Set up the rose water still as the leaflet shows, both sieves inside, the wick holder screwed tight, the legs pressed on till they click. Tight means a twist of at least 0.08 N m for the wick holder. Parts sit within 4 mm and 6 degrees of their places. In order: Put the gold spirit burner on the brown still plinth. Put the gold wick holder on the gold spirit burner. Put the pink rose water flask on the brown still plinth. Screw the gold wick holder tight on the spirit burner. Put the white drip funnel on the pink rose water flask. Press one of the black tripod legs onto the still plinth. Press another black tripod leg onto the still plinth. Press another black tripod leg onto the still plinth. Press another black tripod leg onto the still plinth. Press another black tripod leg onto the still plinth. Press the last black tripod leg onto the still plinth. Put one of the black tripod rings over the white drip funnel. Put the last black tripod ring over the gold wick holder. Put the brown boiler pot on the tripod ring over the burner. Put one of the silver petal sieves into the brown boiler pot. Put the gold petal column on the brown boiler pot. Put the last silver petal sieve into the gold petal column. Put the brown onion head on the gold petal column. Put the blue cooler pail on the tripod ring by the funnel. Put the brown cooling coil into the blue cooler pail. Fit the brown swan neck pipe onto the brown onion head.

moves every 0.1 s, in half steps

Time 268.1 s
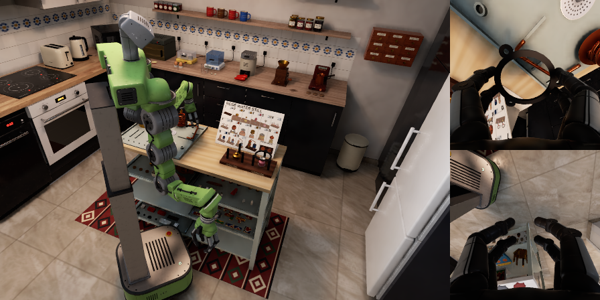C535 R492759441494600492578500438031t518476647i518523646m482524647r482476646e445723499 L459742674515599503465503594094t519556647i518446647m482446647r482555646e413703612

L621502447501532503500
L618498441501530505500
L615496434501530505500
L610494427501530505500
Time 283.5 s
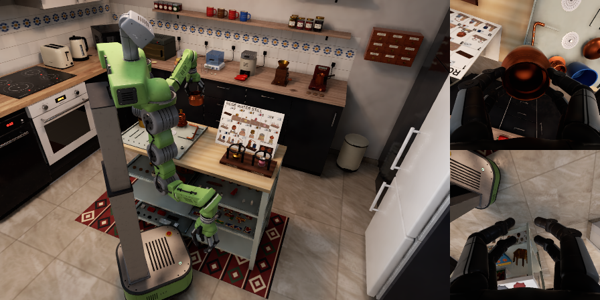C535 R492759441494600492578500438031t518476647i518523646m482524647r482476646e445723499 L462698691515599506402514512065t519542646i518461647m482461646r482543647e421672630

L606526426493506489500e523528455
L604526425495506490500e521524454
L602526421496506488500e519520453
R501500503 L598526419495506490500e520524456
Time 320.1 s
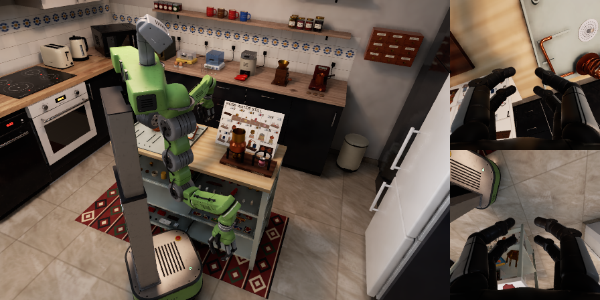C535 R511759433494600492579500438031t518476647i518523646m482524647r482476646e464723490 L476729667493600505421492561031t519524647i518476647m482476647r482524646e437688607

L411540535504430500500
L414540534504430500500
L415540535506430501500
L418538534506430501500
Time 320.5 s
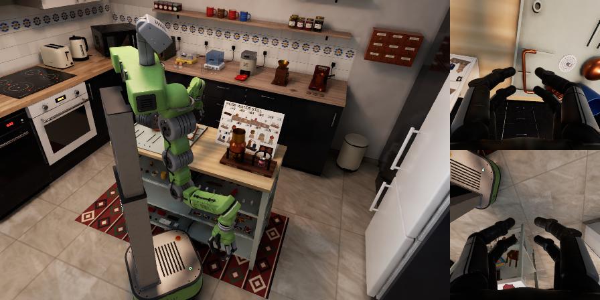C535 R511759433494600492579500438031t518476647i518523646m482524647r482476646e464723490 L457736674491600505401491514031t519524647i518476647m482476647r482524647e431695607

L417538532506430501500
L420538531507430500500
L423538530509430501500
L426536530509430501500
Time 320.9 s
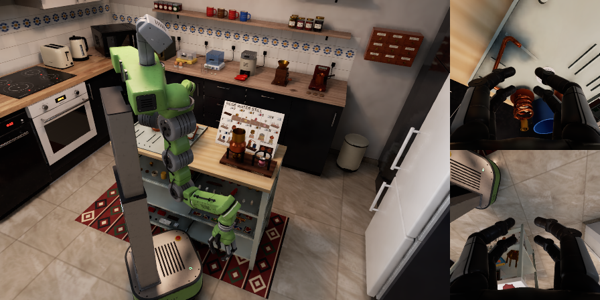C535 R511759433494600492579500438031t518476647i518523646m482524647r482476646e464723490 L440743679489599505407492464031t519524647i518476647m482476647r482524647e426701608

L427536528507430500500
L431536528507430500500
L438536525509430501500
L444536522509430501500
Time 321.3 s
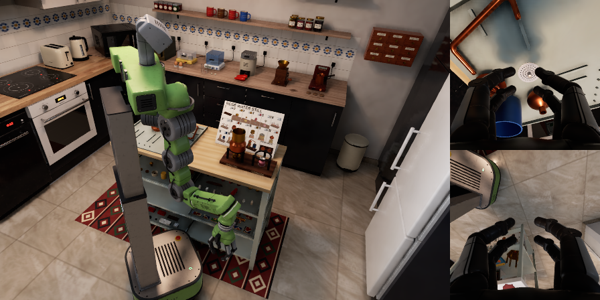C535 R511759433494600492579500438031t518476647i518523646m482524647r482476646e464723490 L426749684488599504436495423031t519524647i518476647m482476647r482524647e422706611

L450534521509432501500e484510492
L453540520507444500500
L453546520504462500500
L463554515503482499500
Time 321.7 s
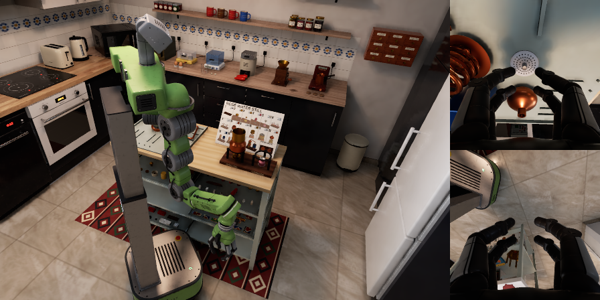C535 R511759433494600492579500438031t518476647i518523646m482524647r482476646e464723490 L415757688487599503471499404031t519524647i518476647m482476647r482524647e420708613

L479552511503494499500
L493538508
L500518504
hold
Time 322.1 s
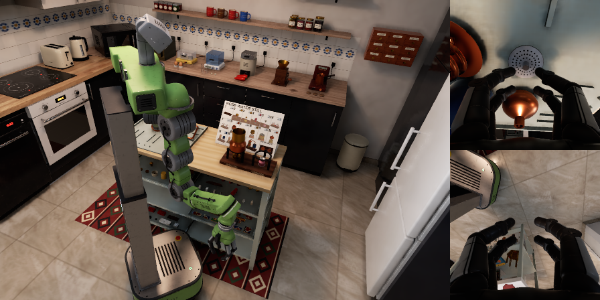C535 R511759433494600492579500438031t518476647i518523646m482524647r482476646e464723490 L412764689487599503474500403031t519523647i518476647m482476647r482524647e419710613

hold
hold
hold
hold
L498504503
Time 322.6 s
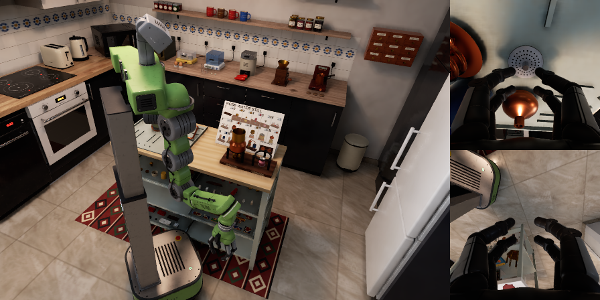C535 R511759433494600492579500438031t518476647i518523646m482524647r482476646e464723490 L412764689487599504474500404031t519523647i518476647m482476647r482524647e419710612

hold
hold
hold
L502506504501500510500
L505508503503500518500
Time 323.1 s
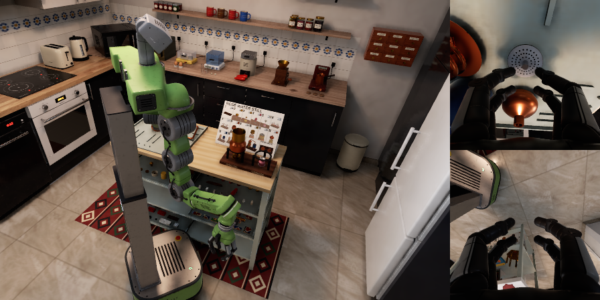C535 R511759433494600492579500438031t518476647i518523646m482524647r482476646e464723490 L412764689485599504474500404031t519523647i518476647m482476647r482524647e419710612

L506510501506500525500
L506510501508500529500
L505510503509500531500
L505510503509500531500
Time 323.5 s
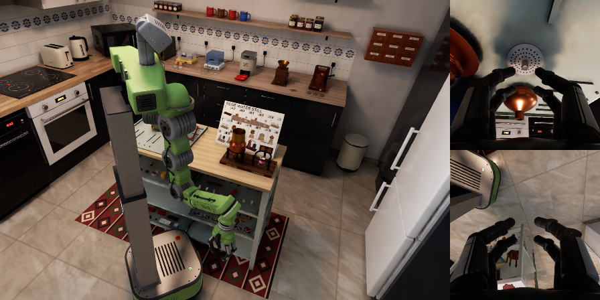C535 R511759433494600492579500438031t518476647i518523646m482524647r482476646e464723490 L412765689466594509474500404031t519523647i518476647m482476647r482524647e422711610

L503510502508500529500
L503512502506500525500
L502516504504500516500
L502520504502500508500
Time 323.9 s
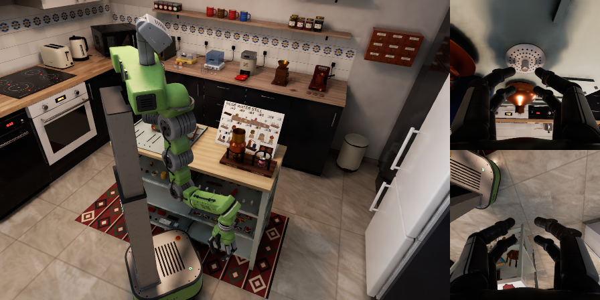C535 R511759433494600492579500438031t518476647i518523646m482524647r482476646e464723490 L412766689451586514474500404031t519523647i518476647m482476647r482524647e425713608

hold
L502508504
hold
Lt500494500i500505500m500505500r500495500
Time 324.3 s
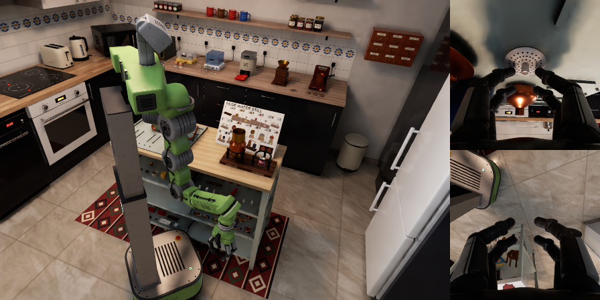C535 R511759433494600492579500438031t518476647i518523646m482524647r482476646e464723490 L413767688450585514474500404031t519523647i518476647m482476647r482524647e425713608

hold
Lt500494500i500505500m500505500r500495500
Lt500494500i500505500m500505500r500495500
Lt500494500i500505500m500505500r500495500
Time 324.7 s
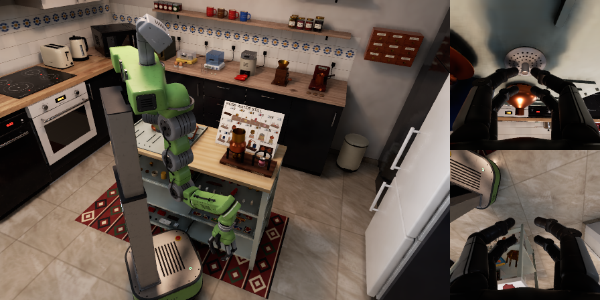C535 R511759433494600492579500438031t518476647i518523646m482524647r482476646e464723490 L413767688450585514474500404017t519515647i518482647m482482647r482518647e425713608

Lt500494500i500505500m500505500r500495500
Lt500494500i500505500m500505500r500495500
Lt500494500i500505500m500505500r500495500
Lt500499499i500501500m500505500r500495500
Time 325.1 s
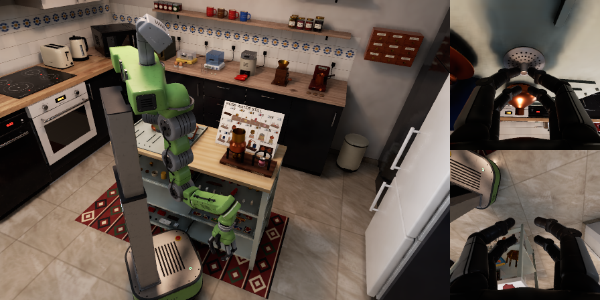C535 R511759433494600492579500438031t518476647i518523646m482524647r482476646e464723490 L413767688450585514474500404010t519510648i518485648m482488647r482512647e425713608

Li500500499m500505500r500495500
Lm500505500r500495500
Lm500505500r500495500
Lt500497499i500505499m500503499r500497499
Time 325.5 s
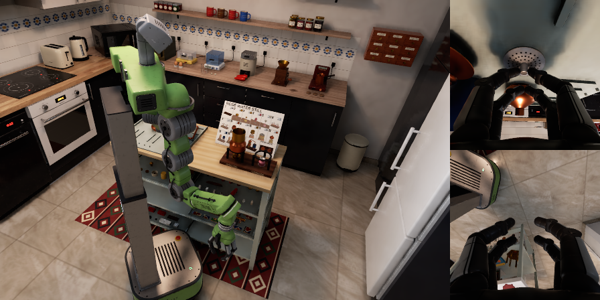C535 R511759433494600492579500438031t518476647i518523646m482524647r482476646e464723490 L413767688450585514474500404011t519511647i518484647m482493647r482507647e425713608

Lt500492497i500513496m500510495r500491495
Lt500487494i500519492m500516491r500484491
Lt500486493i500520491m500518490r500482490
Lt500485493i500520491
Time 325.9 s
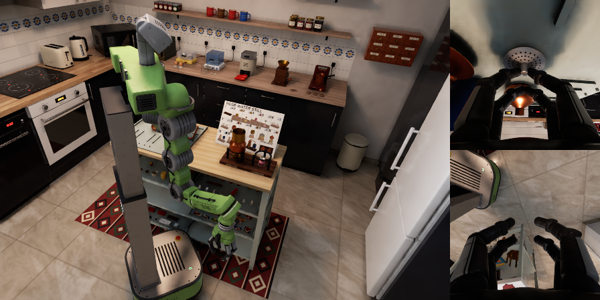C535 R511759433494600492579500438031t518476647i518523646m482524647r482476646e464723490 L413767688450585514474500404007t519510646i518487646m482495645r482505645e425713608

Lt500486494
hold
hold
L505488503
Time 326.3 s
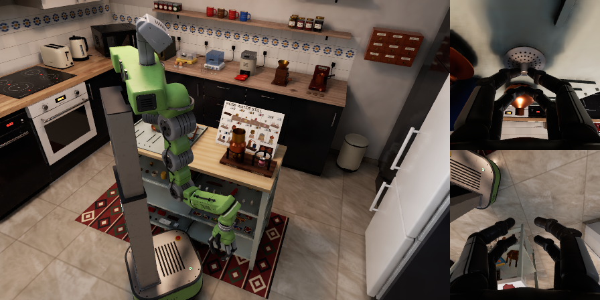C535 R511759433494600492579500438031t518476647i518523646m482524647r482476646e464723490 L413767688450585514474500404007t519510646i518487646m482495645r482505645e425713608

L513468498
L535452493500506500500
L559448484499510502500
L583444475499520502500
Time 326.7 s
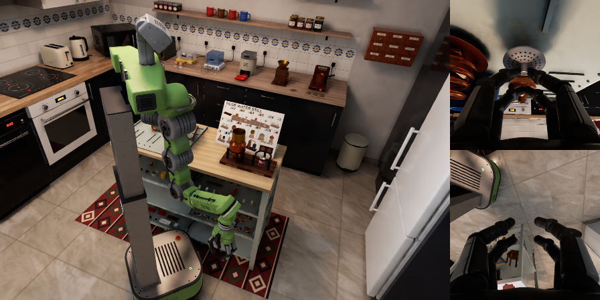C535 R511759433494600492579500438031t518476647i518523646m482524647r482476646e464723490 L421756686450585517468500405007t519510646i518487646m482495645r482505645e426712606

L599442469497528501500
L605444466498530499500
L606446464498528499500
L606448464497528501500
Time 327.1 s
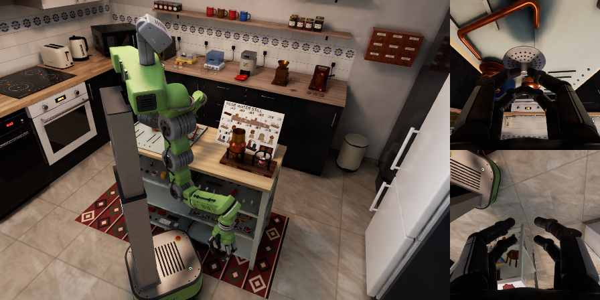C535 R511759433494600492579500438031t518476647i518523646m482524647r482476646e464723490 L443744678455585527449500414007t519510646i518487646m482495645r482505645e430709601

L607448462499528502500
L607448460500528500500
L606448457503526499500
L605448454503524499500
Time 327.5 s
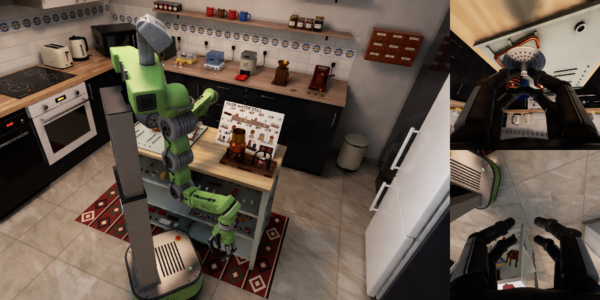C535 R511759433494600492579500438031t518476647i518523646m482524647r482476646e464723490 L464732669461584537434502425007t519510646i518487646m482495645r482505645e436705599

L605448451503524502500
L603450450504526500500
L602452447504526500500e526452476
Re503494495 L603454443503524499500e527442474
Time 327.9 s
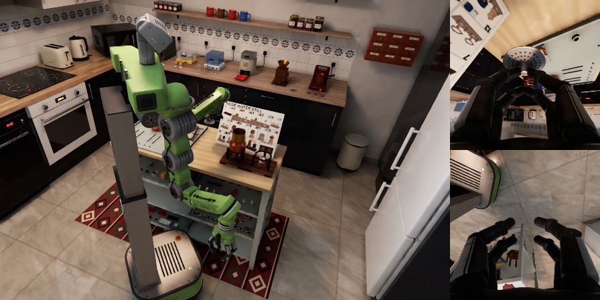C535 R511759433494600492579500438031t518476647i518523646m482524647r482476646e463723490 L485720658468583546421503438007t519510646i518487646m482495645r482505645e443698596

Re506500494 L600456439502524501500e528438473
L599462434499526502500e531442472
Re506498494 L596462430496526500500e534442474
L596466427494524499500
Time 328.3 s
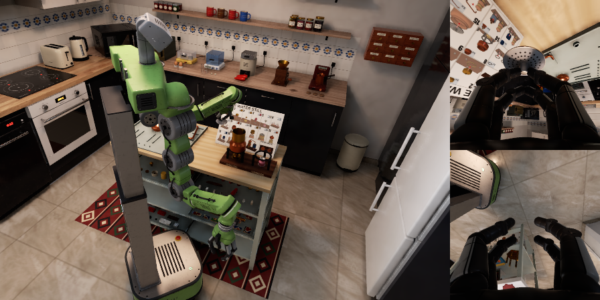C535 R511759433494600492579500438031t518476647i518523646m482524647r482476646e463722491 L506711643476583550412502453007t519510646i518487646m482495645r482505645e451686592

L594470426493526500500
Re507502492 L594474426493528500500e544452470
L591482427493530500500e540456468
L580500434494522499500e538468469
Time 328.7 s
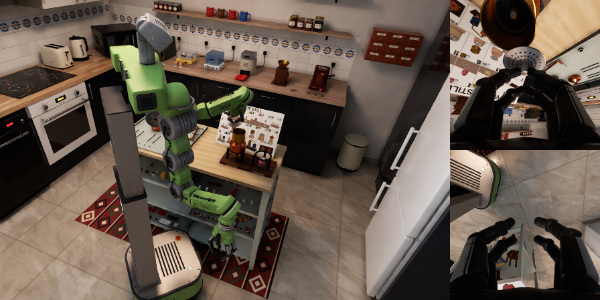C535 R511759433494600492579500438031t518476647i518523646m482524647r482476646e463723491 L525706627484585551404500471007t519510646i518487646m482495645r482505645e461677588

L564518448496514500500e534486474
L539534470e520506479
L517538492e504516486
L505528503
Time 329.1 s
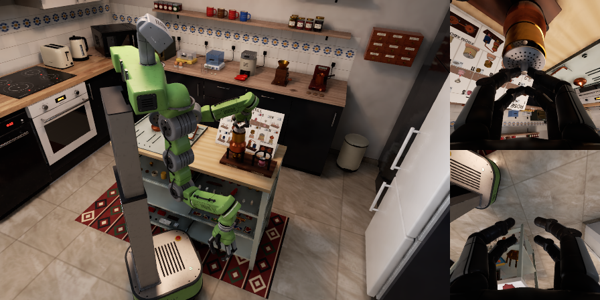C535 R511759433494600492579500438031t518476647i518523646m482524647r482476646e463723491 L531712621486585550403499475007t519510646i518487646m482495645r482505645e466677585

L501514505
hold
hold
hold
hold
